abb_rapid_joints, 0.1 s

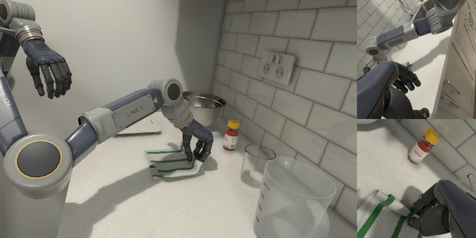R joints 84 55 -66 83 35 -71 26, 468 -571 22, 1 0 -100, 77 -64 1, 0, tips 15 37 125, 21 52 126, 4 50 126, -13 47 122, -27 49 109. L joints -25 53 -34 102 52 -96 -6, 270 -197 176, -1 -14 -99, 8 99 -14, 43, tips 15 -18 124, 21 -75 125, 4 -76 125, -12 -76 121, -28 -78 109. Torso joints 607. Camera -99 -787 371, 84 41 -36, 48 -87 11
T_ROB_R: MoveAbsJ [84.3,54.9,-65.9,83.1,34.9,-70.9,26.2], vmax, fine, tool0;
T_ROB_R: g_MoveTo 0.0;
T_ROB_R: Set_thumb [15.1,36.7,125.2];
T_ROB_R: Set_index [21.4,51.9,125.8];
T_ROB_R: Set_middle [4.1,49.9,126.3];
T_ROB_R: Set_ring [-12.6,47.3,121.8];
T_ROB_R: Set_little [-27.3,49.0,109.4];
T_ROB_L: MoveAbsJ [-24.6,53.1,-34.4,102.5,52.2,-95.8,-6.3], vmax, fine, tool0;
T_ROB_L: g_MoveTo 42.9;
T_ROB_L: Set_thumb [14.9,-17.8,124.3];
T_ROB_L: Set_index [21.4,-75.4,125.4];
T_ROB_L: Set_middle [4.0,-75.9,125.1];
T_ROB_L: Set_ring [-12.3,-76.3,121.4];
T_ROB_L: Set_little [-27.8,-78.0,109.0];
Set_torso [607.0];

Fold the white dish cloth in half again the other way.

T_ROB_R: MoveAbsJ [83.3,55.8,-65.3,81.5,35.3,-70.5,25.8], vmax, fine, tool0;
T_ROB_R: g_MoveTo 13.2;
T_ROB_R: Set_thumb [15.1,29.3,123.6];
T_ROB_R: Set_index [21.3,65.6,125.8];
T_ROB_R: Set_middle [4.0,66.6,125.8];
T_ROB_R: Set_ring [-13.6,67.1,122.9];
T_ROB_R: Set_little [-29.5,67.9,111.0];
T_ROB_L: MoveAbsJ [-24.9,52.8,-34.8,103.5,49.9,-95.9,-3.4], vmax, fine, tool0;
T_ROB_L: g_MoveTo 42.7;
T_ROB_L: Set_thumb [15.2,-17.9,124.0];
T_ROB_L: Set_index [21.4,-75.6,125.5];
T_ROB_L: Set_little [-27.7,-78.0,108.9];
